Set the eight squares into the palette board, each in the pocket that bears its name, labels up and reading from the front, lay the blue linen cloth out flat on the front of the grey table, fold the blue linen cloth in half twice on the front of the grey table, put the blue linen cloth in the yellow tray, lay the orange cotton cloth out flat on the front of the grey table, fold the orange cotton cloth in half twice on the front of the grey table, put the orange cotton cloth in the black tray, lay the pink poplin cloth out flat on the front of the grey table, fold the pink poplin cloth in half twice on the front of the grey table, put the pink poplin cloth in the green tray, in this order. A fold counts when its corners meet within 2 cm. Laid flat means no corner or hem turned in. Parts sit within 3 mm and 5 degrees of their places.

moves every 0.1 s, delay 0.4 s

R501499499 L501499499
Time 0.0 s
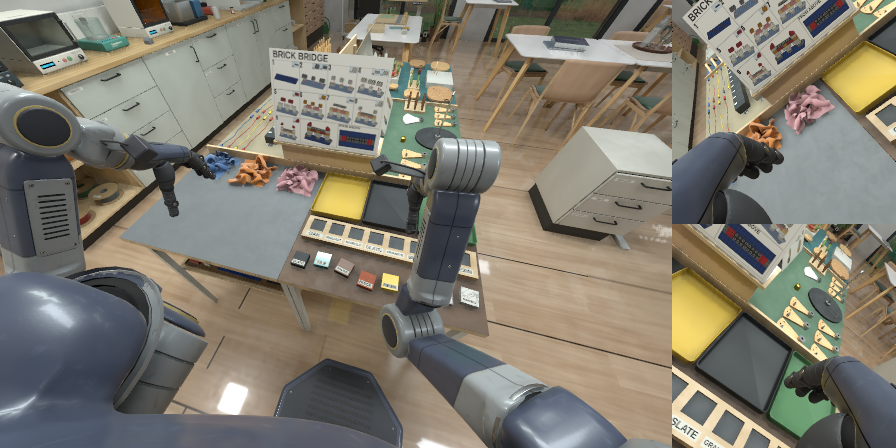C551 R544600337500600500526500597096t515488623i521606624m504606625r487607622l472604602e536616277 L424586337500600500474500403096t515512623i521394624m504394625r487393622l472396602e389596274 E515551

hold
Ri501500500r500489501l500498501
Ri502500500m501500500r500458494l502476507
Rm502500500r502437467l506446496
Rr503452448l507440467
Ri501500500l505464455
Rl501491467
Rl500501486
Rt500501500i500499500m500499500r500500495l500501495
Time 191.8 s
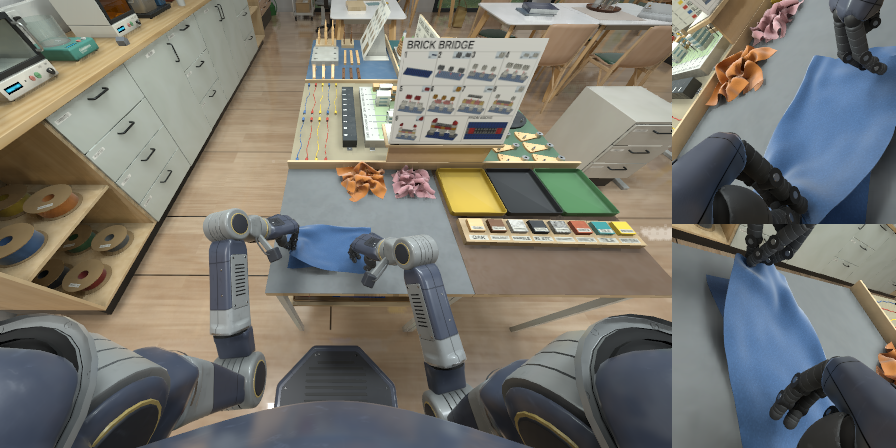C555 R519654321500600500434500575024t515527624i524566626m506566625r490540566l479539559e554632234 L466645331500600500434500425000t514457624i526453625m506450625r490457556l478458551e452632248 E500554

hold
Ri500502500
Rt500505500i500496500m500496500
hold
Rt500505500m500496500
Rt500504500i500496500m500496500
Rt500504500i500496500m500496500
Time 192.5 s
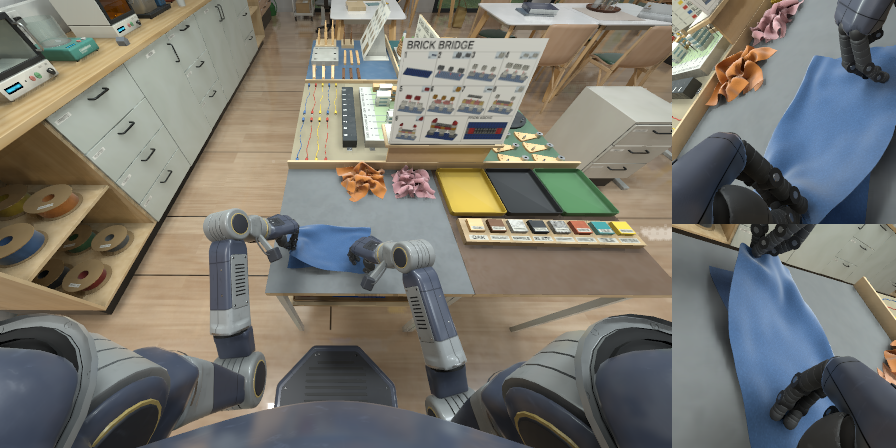C554 R519657321500600501434499575024t515527624i523565625m506566625r490540566l479539559e555632233 L466645331500600500434500425000t514457624i526453625m506450625r490457556l478458551e452632248 E500554

Rt500504500i500496500m500496500
Rt500504500i500496500m500496500
Rt500505500i500496500m500496500
Rt500505500i500495500m500496500
Rt500505500i500495500m500495500
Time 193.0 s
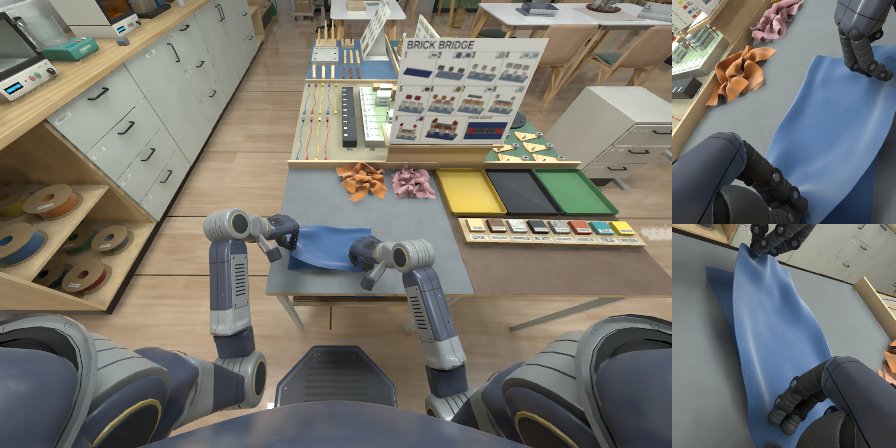C554 R519657321500600501434499575011t515533624i524559625m506560625r490540566l479539559e555632233 L466645331500600500434500425000t514457624i526453625m506450625r490457556l478458551e452632248 E500554

Rt500505500i500495500m500495500
Rt500506500i500495500m500495500
Rt500506500i500495499m500495500
Rt500506499i500497499m500497500
Rt500507498i499496499m500498499r500500499
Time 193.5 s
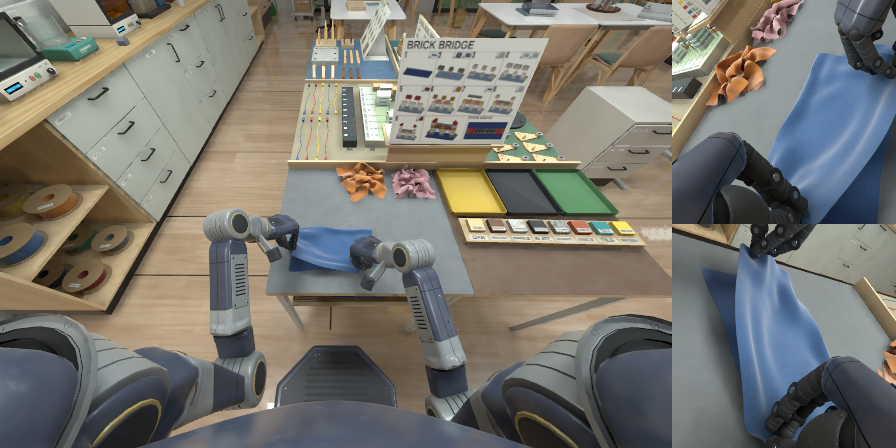C554 R519657321500600501434499575000t515539625i524553626m506554625r490540566l479539559e555632233 L466645331500600500434500425000t514457624i526453625m506450625r490457556l478458551e452632248 E500554

Rt501514495i498493497m499494497r500500497l500500498
R501501499t502523491i496489495m499490495
R501499498t504530486i494486493m498486492r500500497l501500497
R501498499t504529487r500500497
Rt503528486r500500497l501501498
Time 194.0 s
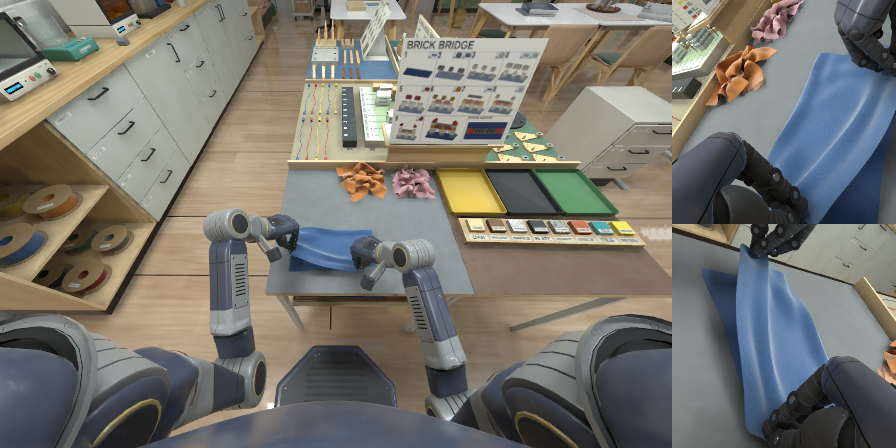C554 R519657321500600501434499575000t515543626i524549625m506549625r490540566l479539559e555632233 L466645332500600500434500425000t514457624i526453625m506450625r490457556l478458551e452632248 E500554

Rt503529486i494490495r500500497l500501498
Rr500500497l500500498
R500499499l500500498
Rr500501498l500501498
Rr500501498l500501498
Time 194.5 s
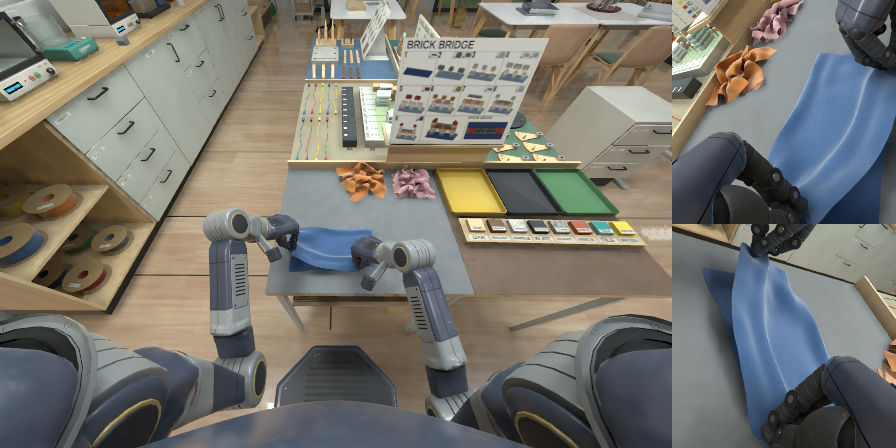C555 R519657321500600500434500575000t515547624i525545624m507547625r490540561l479539556e555632233 L466645331500600500434500425000t514457624i526453625m506450625r490457556l478458551e452632248 E500554

hold
Rr500501499l500501499
hold
R500499500r499501499
R501496501r499501499 L500497501
R502493503 L499495503
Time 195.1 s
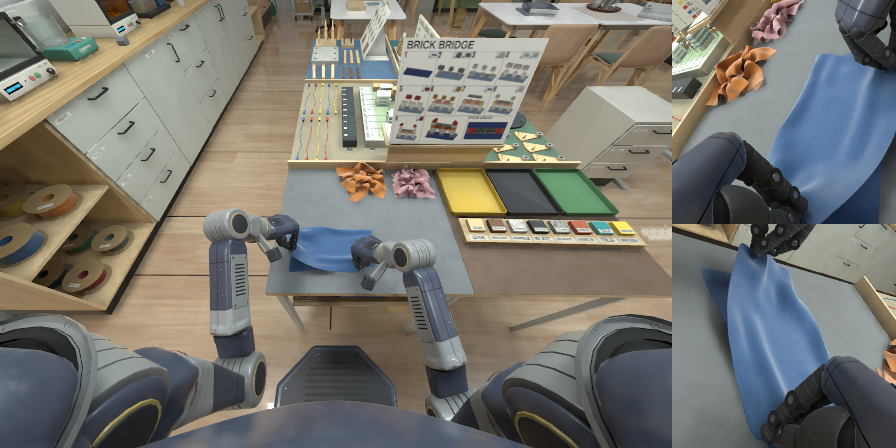C555 R519656321500600500434500575000t515547624i525545624m507547625r490542557l478541551e555632233 L466645331500600500434500425000t514457624i526453625m506450625r490457556l478458551e452632248 E500554

R502487505 L500492506
R502482507r500501500 L500490508
R503480510 L500488509
R503480511 L500488510
R503481513 L501488511e509495519
R502482515t500496500i499505502m499504501r500499502l501499502 L502490511
